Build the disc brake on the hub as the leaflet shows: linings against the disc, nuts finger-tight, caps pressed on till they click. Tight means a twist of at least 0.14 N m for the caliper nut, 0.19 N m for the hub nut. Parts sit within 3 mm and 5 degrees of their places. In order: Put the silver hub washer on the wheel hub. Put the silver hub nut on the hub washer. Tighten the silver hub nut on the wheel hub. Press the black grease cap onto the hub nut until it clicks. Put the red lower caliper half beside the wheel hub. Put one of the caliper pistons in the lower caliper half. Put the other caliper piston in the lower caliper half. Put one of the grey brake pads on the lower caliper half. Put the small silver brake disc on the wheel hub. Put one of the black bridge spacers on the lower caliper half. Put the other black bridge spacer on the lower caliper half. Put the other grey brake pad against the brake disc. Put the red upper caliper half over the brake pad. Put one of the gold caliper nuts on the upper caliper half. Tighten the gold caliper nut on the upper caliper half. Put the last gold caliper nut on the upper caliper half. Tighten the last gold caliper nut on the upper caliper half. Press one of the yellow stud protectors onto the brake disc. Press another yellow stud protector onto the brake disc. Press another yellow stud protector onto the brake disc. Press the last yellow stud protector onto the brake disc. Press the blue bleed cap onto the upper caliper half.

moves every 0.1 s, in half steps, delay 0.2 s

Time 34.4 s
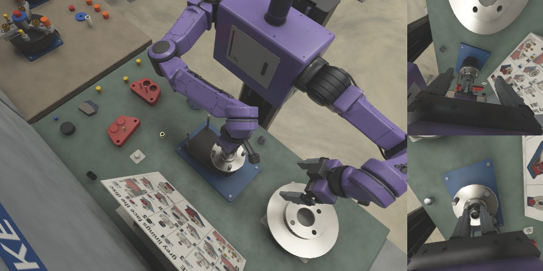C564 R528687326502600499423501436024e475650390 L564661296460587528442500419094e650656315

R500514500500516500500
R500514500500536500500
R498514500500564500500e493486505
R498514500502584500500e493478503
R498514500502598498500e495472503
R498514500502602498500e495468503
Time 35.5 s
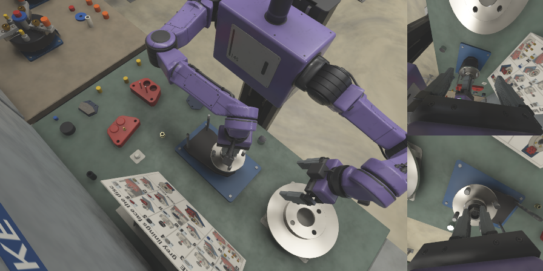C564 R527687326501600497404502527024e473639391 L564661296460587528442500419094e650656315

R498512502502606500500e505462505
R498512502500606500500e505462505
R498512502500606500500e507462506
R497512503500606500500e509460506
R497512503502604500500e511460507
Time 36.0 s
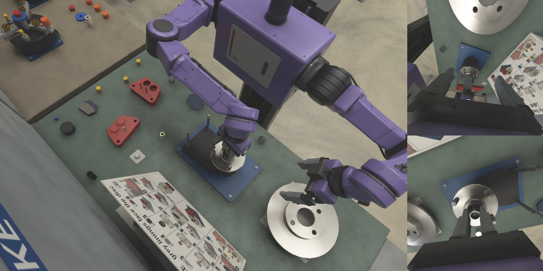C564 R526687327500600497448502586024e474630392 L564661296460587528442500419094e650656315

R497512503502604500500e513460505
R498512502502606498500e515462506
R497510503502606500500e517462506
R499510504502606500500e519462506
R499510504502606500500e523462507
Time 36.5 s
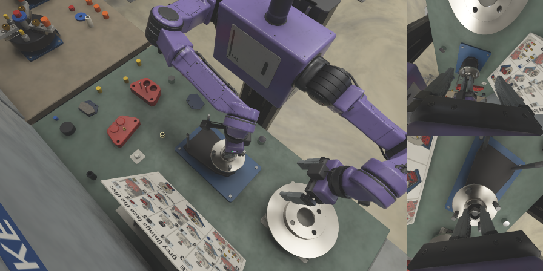C564 R526687328499600498521502598024e477621394 L564661296460587528442500419094e650656315

R500510502502606500500e525462506
R500510502500606500500e527462506
R500510502500604500500e529462507
R500510502500604500500e531464507
R500510502502606500500e534464506
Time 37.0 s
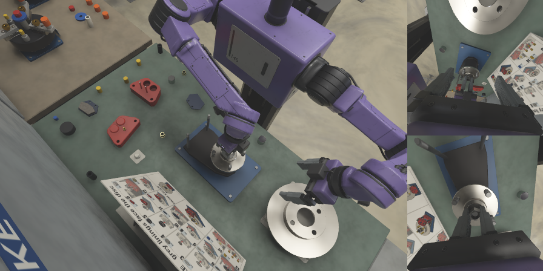C564 R527687329498600500583502556024e482613395 L564661296460587528442500419094e650656315

R500510502502606500500e536466506
R500510502502606500500e537468507
R500510502500606500500e539470507
R500510502500602500500e537474507
R500508502500588500500e522486503
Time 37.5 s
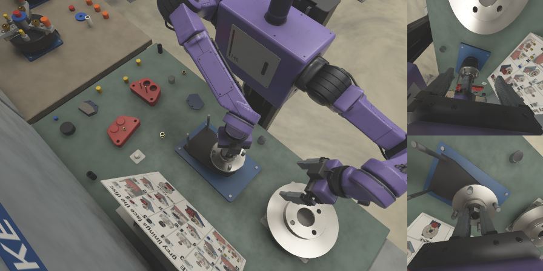C564 R528687329499600501599501485024e489606397 L564661296460587528442500419094e650656315

R500508502500570498500e510494500
R500508502500544498500e504500499
Re503500497
hold
hold
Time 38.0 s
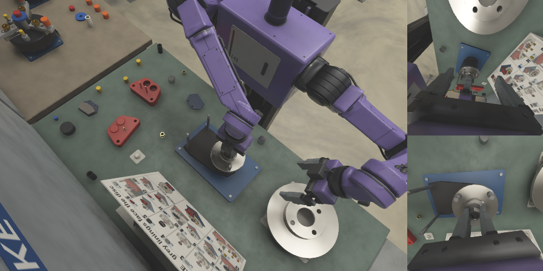C564 R529687328500600501578501437024e492603398 L564661296460587528442500419094e650656315

hold
R500508500502516500500
R500508500502532500500e501502496
R500508500500556500500e499504496
R500510500500572500500e495506495
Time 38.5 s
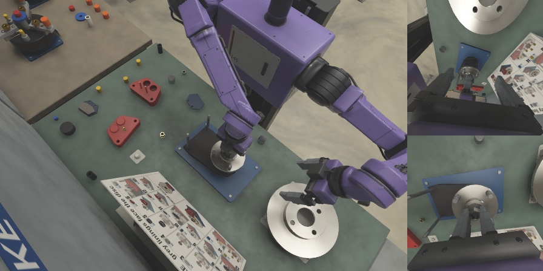C564 R529687328500600501572501431024e493603398 L564661296460587528442500419094e650656315

R500510500500584500500e495506497
R500510500500588498500e497506497
R500510500500590498500e497506497
R500510500500592498500e503502497
R500510500500592500500e501502496
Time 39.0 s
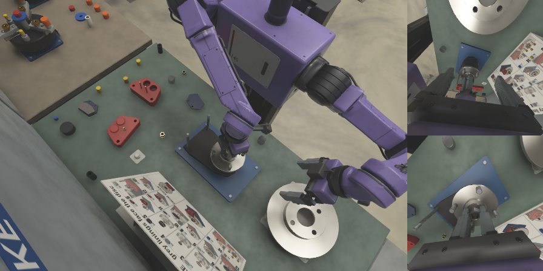C564 R529687327501600501523501403024e492604397 L564661296460587528442500419094e650656315

R500508500500590500500e503502497
R500508500500576500500e503502497
R500508500500560500500e502502498
R500508500500538500500
hold
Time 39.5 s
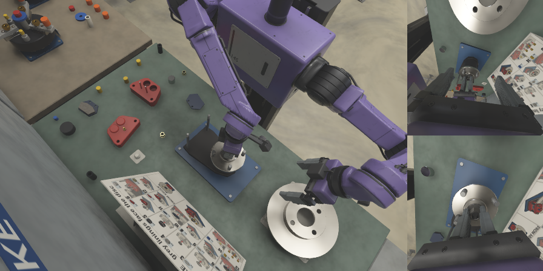C564 R529688327501600500465501406024e493603397 L564661296460587528442500419094e650656315

hold
hold
hold
R500508500500500500515
R500508500500500500513
hold
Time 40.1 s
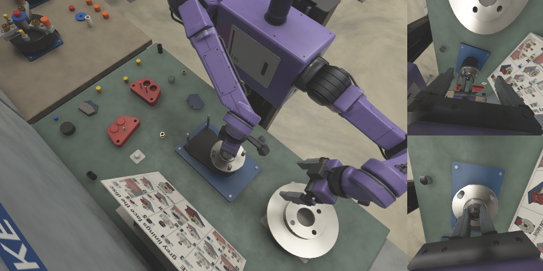C564 R529688327501600500458501409024e493603397 L564661296460587528442500419094e650656315

hold
R500500500500496500500
R500500500500480500500
R500500500500456500500
R500500500500424500500e469524493
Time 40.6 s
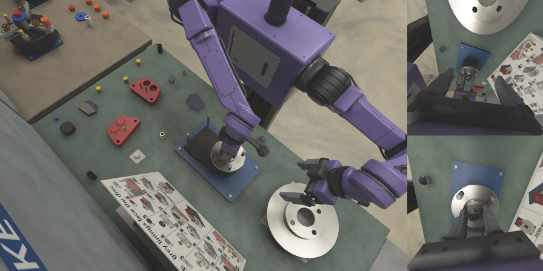C564 R529689326501600500459501409037e492604397 L564661296460587528442500419094e650656315

R500502502500398500500e457534490
R500500502500380500500e453542489
R500500502500374500500e457544490
R500500500500372500500e461548489
R500500500500372500500e465548490
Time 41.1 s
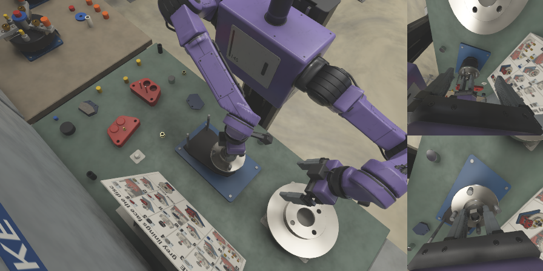C564 R529689327501600501520501402037e485610395 L564661296460587528442500419094e650656315

R500500500500372500500e467550490
R500500500500372500500e472550489
R500500500500372500500e474552490
R498500500500372502500e478552491
R498500500500370502500e479552491
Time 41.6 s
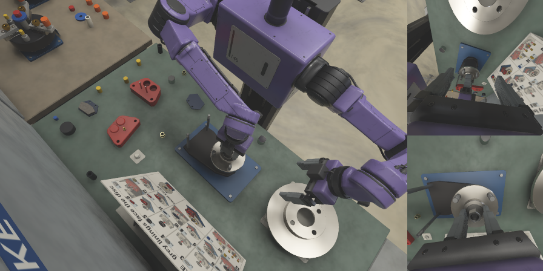C564 R529689328500600501591501458037e478621394 L564661296460587528442500419094e650656315

R500500500500370500500e483552492
R500500500500372500500e485552493
R500502500500372500500e489552493
R498500500500372502500e491552494
R500502500500372502500e495552493
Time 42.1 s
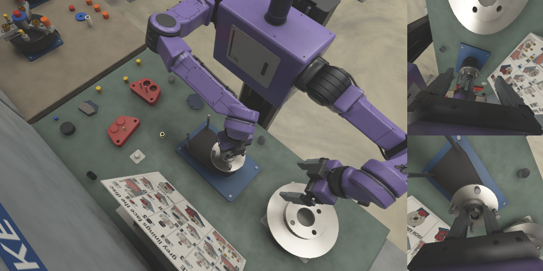C564 R527688328499600500588501548037e474632392 L564661296460587528442500419094e650656315

R500500500500372500500e497552493
R500502500500370500500e499552494
R498500500500370500500e501552494
R498500502500370502500e501552496
R500500502500372502500e505550497
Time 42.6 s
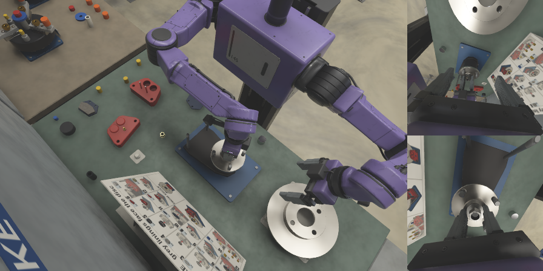C564 R527689327499600499513501599037e473643391 L564661296460587528442500419094e650656315

R502500502500372500500e509550496
R502500500500372500500e511550496
R502502500500372500500e513550497
R500502500500372500500
R500500500500374500500e508528500
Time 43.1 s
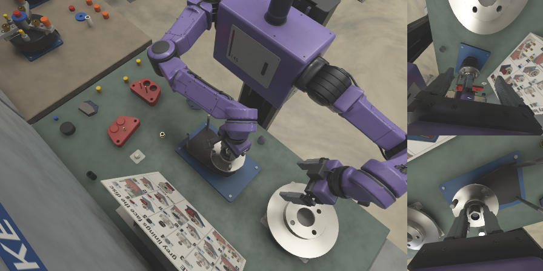C564 R527688326500600498428501569037e475653390 L564661296460587528442500419094e650656315

R500498500500392500500e506514499
R500500500498416500500e500500500
R500500500498448500500e498494500
hold
hold
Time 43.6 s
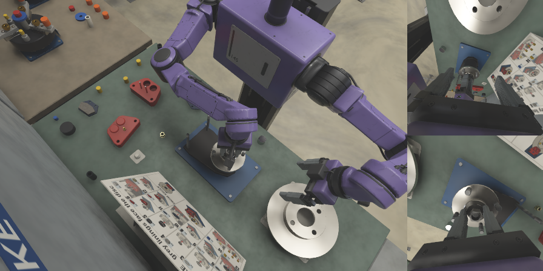C564 R528689326502600499400502499037e476656390 L564661296460587528442500419094e650656315

R500498500500498500500
hold
hold
R500498500500484500500
R498496500500468500500
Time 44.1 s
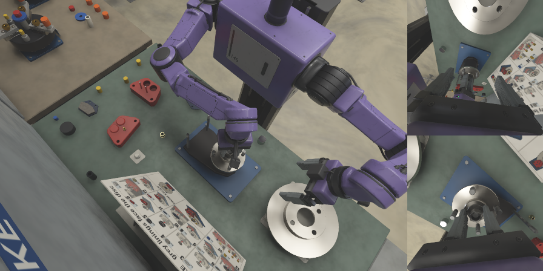C564 R528688326502600499400502491037e476656390 L564661296460587528442500419094e650656315

R500494500500458500500e500492498
R500492500500450500500
R500492500500426500500e500492498
R500496502500398500500e500498500
R500498502500380500500e502506498
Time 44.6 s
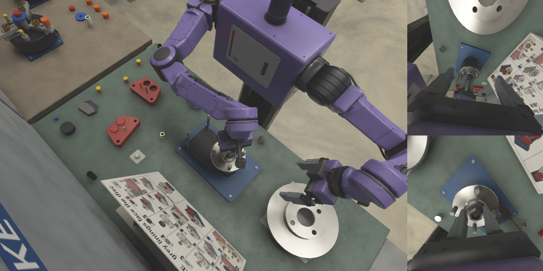C564 R528687326502600499406501467037e476655389 L564661296460587528442500419094e650656315

R500500500500378500500e506520499
R500500500500410500500e509520498
hold
hold
R500500502500496500496
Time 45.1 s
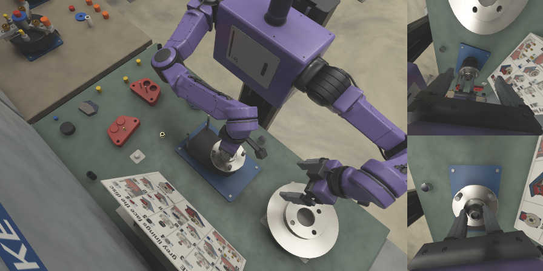C564 R529687326502600501454501411037e477658389 L564661296460587528442500419094e650656315

hold
R500500500500500500496
hold
R500500500500500500496
hold
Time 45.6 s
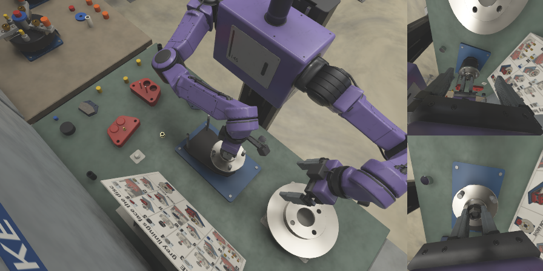C564 R529687326502600501458501409029e477658389 L564661296460587528442500419094e650656315

R498500500500500500496
hold
R498500500500502500496
R498502500500510500500
R498506500500522500500
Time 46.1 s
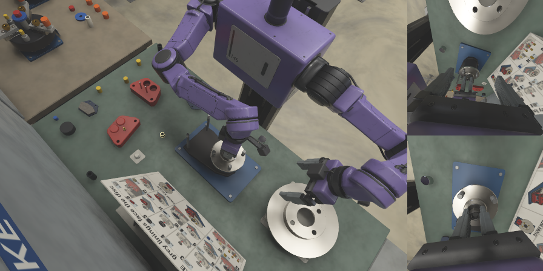C564 R529687326502600501458502409024e477658389 L564661296460587528442500419094e650656315

R498506500500536500500
R500506502500550500500e493488503
R500506502500574500505e491480502
R500506502500596500500e489470502
R500506502500612500500e487462503
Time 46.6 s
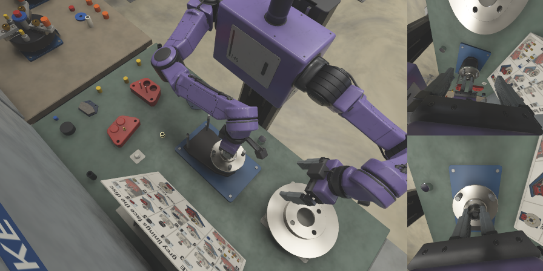C564 R529687326502600500439501421024e476655390 L564661296460587528442500419094e650656315

R500506502500618500500e487456503
R500506502500620500500e489456504
R500506502500620500500e490456506
R500506502500620500500e495456503
R502506502500620500500e497454503
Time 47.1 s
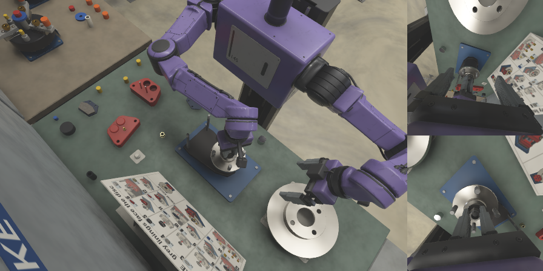C564 R528687326502600498401501489024e474646390 L564661296460587528442500419094e650656315

R502506502502620500500e499454506
R502506502502620500500e501454506
R502506502500620498500e503454505
R502506502500620498500e505454505
R502506500500620498500e507454506
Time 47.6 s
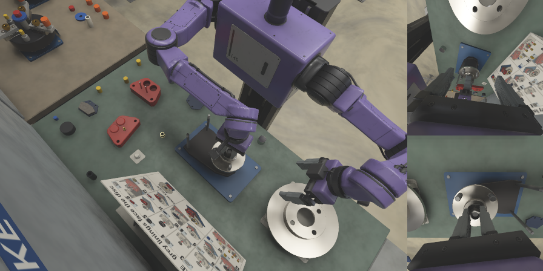C564 R526687326500600498427501568024e474636391 L564661296460587528442500419094e650656315

R502506500500620498500e511454505
R502506500500620500500e513454505
R504506499500620500500e515454506
R502506498500620498500e517454506
R502506498500620498500e521454507
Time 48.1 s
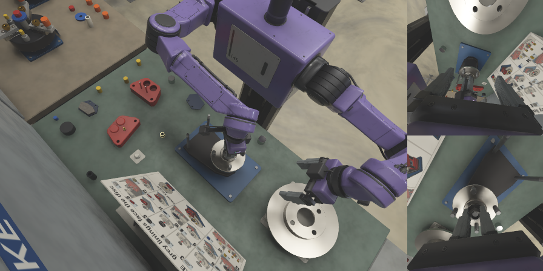C564 R526687327498600498503502600024e476626393 L564661296460587528442500419094e650656315

R502506498500620500500e523454507
R502506498500620500500e525456508
R502506498500620500500e527456506
R503506497500620500500e531456507
R503506497500620500500e533458508
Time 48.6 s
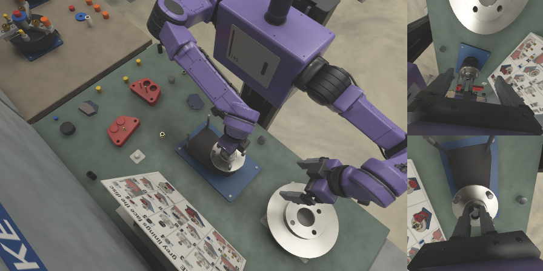C564 R527687329498600500578502563024e480616394 L564661296460587528442500419094e650656315

R503506497500620500500e537458509
R501504496500620500500e539460509
R501504496500620500500e541460509
R501504496500620500500e543464510
R501504496498620500500e535472508
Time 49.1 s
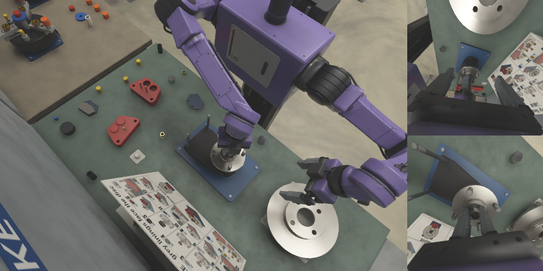C564 R528687329499600502598501482024e488607396 L564661296460587528442500419094e650656315

R501504496498620500500e521484505
R498504498500620500500e510494502
R498504498500622500500e502498500
R498504498500620500500e500502500
R498504498500620500500e502498498
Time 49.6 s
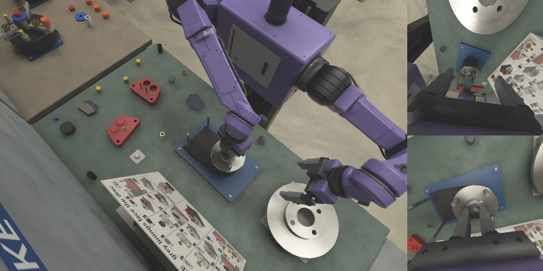C564 R529687328500600502551501414024e492604397 L564661296460587528442500419094e650656315

R498504498500618500500e504498499
R498504498500602500500e504498499
R498504498500580500500e500502500
R498504500500550500500e498502500
Re498502500
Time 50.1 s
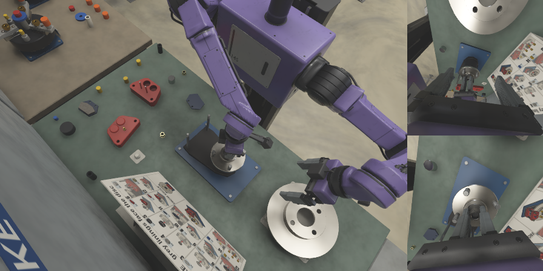C564 R529688327502600501473502404024e493603397 L564661296460587528442500419094e650656315

hold
hold
hold
R498504500500500500515
R498504500500500500514
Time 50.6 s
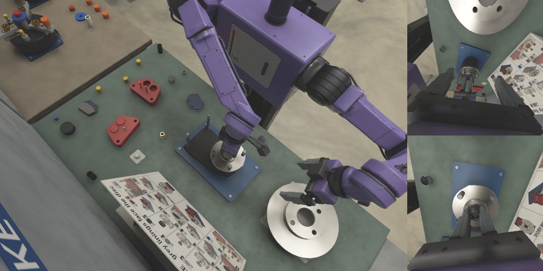C564 R529688326502600501458502409024e492604397 L564661296460587528442500419094e650656315

hold
hold
R502500500500496500500
R500500500500478500500
R500500500500454500500
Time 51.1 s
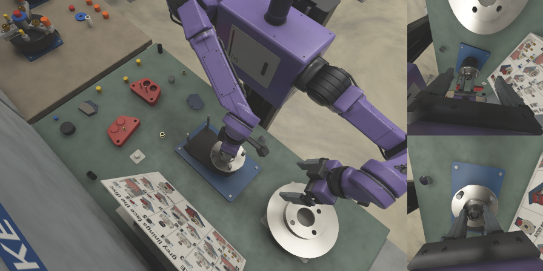C564 R529688326502600501458502409038e492604397 L564661296460587528442500419094e650656315

R500500502500420500500e468524495
R500500502500392500500e457534492
R498498502500374500500e453542491
R498500500500368500500e455546490
R498500500500366500500e459550491
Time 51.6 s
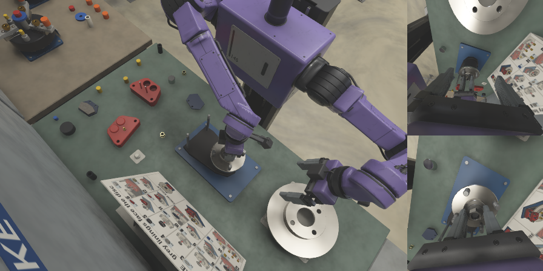C564 R529688327501600502505502400038e486609396 L564661296460587528442500419094e650656315

R500500500500366500500e461552491
R500500500500366500500e465552492
R500500500500364500500e469552491
R500500500500364500500e473554492
R500500500500364500500e477554493
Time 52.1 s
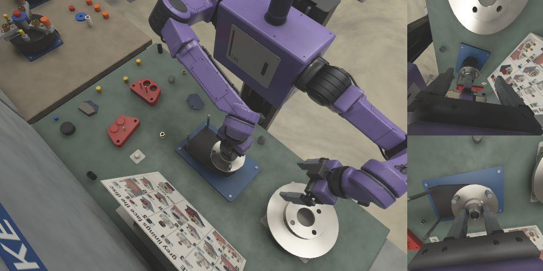C564 R529688328500600502585501448038e478619394 L564661296460587528442500419094e650656315

R500500502500366500500e481554494
R498500500500366500500e483554494
R498500502500366500500e485554493
R500500500500364500500e489554493
R500502500498364502500e494554492
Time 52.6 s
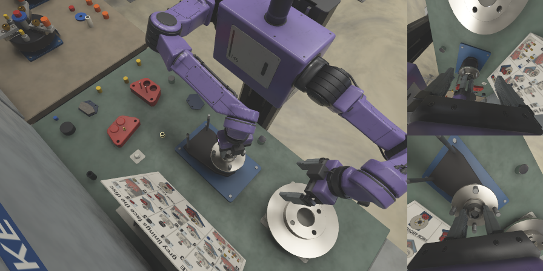C564 R527688328499600501591501542038e474631392 L564661296460587528442500419094e650656315

R500502500498364502500e495556495
R500500500500366500500e499554494
R500500502500366500500e501552494
R502500502500366500500e504552493
R502500500500364502500e507554495
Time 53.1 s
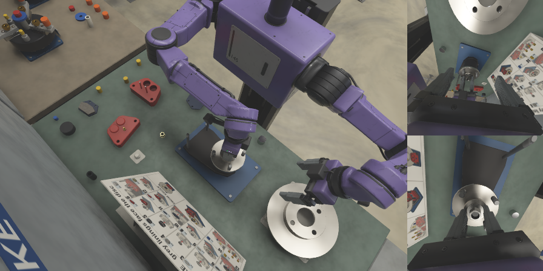C564 R526688327499600499516501599038e473642391 L564661296460587528442500419094e650656315

R502500500500364502500e512554494
R500502500500364500500e513554495
R500502500500366500500e513552497
R498500500500366500500e511536498
R498500500500366500500e506520499
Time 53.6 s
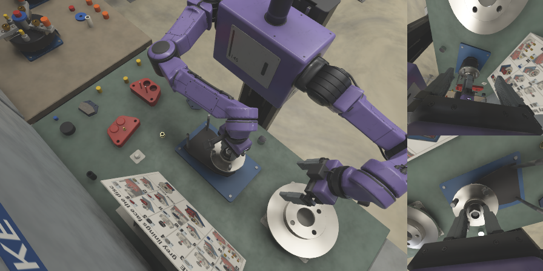C564 R527688326500600498426501568038e475653390 L564661296460587528442500419094e650656315

R500500500500364500500e502508500
R502502500500364500500e500502500
R500500500498364500500e498498500
R500500500498364500500e498496502
R500500502500368500500e502510502
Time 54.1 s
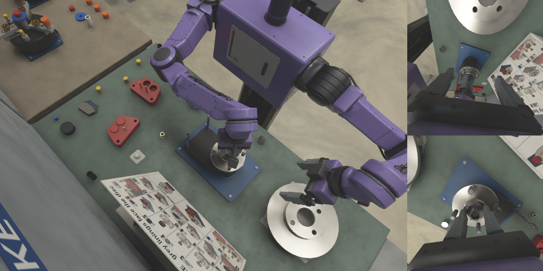C564 R528688326502600499403501477038e476656389 L564661296460587528442500419094e650656315

R500500502500386500500
R500500500500410500500
R500500500500444500500
hold
hold
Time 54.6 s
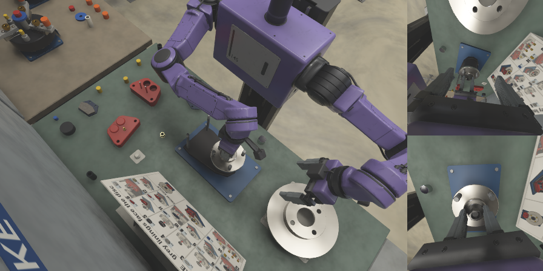C564 R529688326502600500451501413038e477659390 L564661296460587528442500419094e650656315

R500500500500498500496
hold
R500500500500500500496
hold
R500500500500502500496
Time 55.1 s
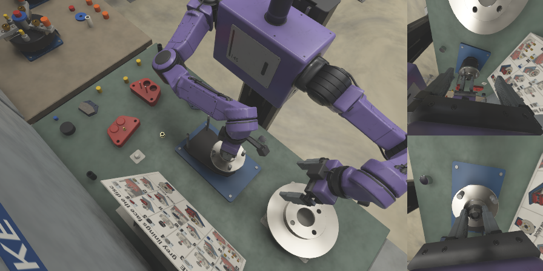C564 R529688326502600501458501409029e477659389 L564661296460587528442500419094e650656315

hold
R500500500500500500496
hold
R498500500500500500496
hold
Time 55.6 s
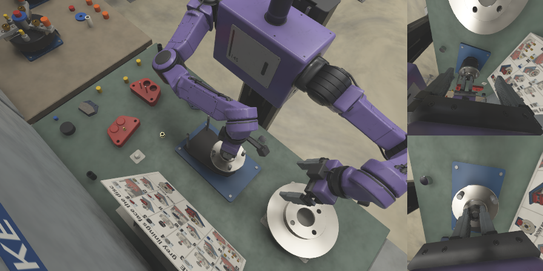C564 R529688326502600501458501409024e477659389 L564661296460587528442500419094e650656315

R498500500500504500496
R498500500500520500500
R498498500500542500500e494488501
R498498500500572500500e489476502
R498498500500596500500e487466501
R498498502500612500500e485456503
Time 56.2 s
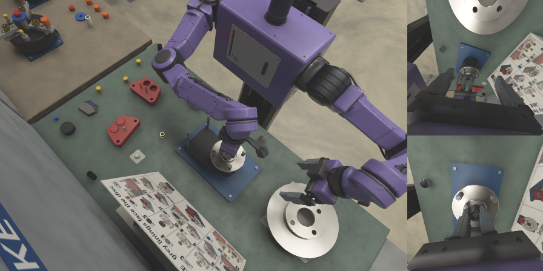C564 R529688326502600500445501416024e477657390 L564661296460587528442500419094e650656315

R498498502500618500500e487454503
R498498502500620500500e487452505
R498498502500620500500e491450504 Le503498503
R500498502500622500500e493448503
R500498502500622500500e495448503 Le497504497
